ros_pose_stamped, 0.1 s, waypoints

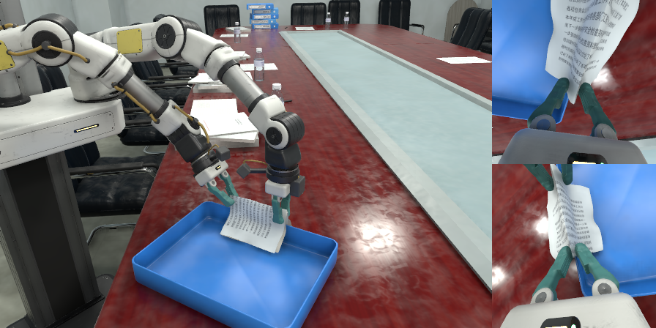R 463 260 76, 63 15 -77, 23 -97 0, 4. L 589 292 74, 0 0 -100, -23 97 0, 16. Camera 1015 -258 535, -62 65 -44, 72 69 -2
right_pose: {position: {x: 0.4634, y: 0.2595, z: 0.0757}, orientation: {x: -0.933, y: -0.108, z: -0.340, w: 0.040}}
right_gripper: {position: 0.0043}
left_pose: {position: {x: 0.5889, y: 0.2918, z: 0.0744}, orientation: {x: 0.116, y: -0.993, z: 0.002, w: 0.000}}
left_gripper: {position: 0.0159}

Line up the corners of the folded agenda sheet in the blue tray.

right_pose: {position: {x: 0.4636, y: 0.2603, z: 0.0791}, orientation: {x: -0.934, y: -0.107, z: -0.339, w: 0.041}}
right_gripper: {position: 0.0067}
left_pose: {position: {x: 0.5891, y: 0.2916, z: 0.0779}, orientation: {x: 0.117, y: -0.993, z: -0.001, w: -0.001}}
left_gripper: {position: 0.0078}
